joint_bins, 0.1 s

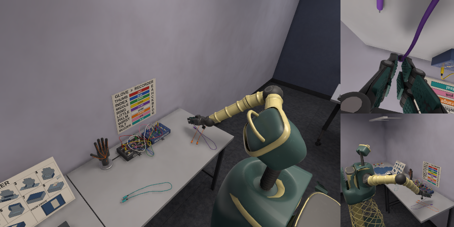R joints 130 59 14 106 -2 32 125, 833 -539 117, 87 -9 -49, 10 99 0, 11. Torso joints 655. Base. Camera -8 565 1152, 57 -58 -58, -70 -72 3

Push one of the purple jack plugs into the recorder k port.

136 115 119 125 143 114 124 1 128 128 128 128
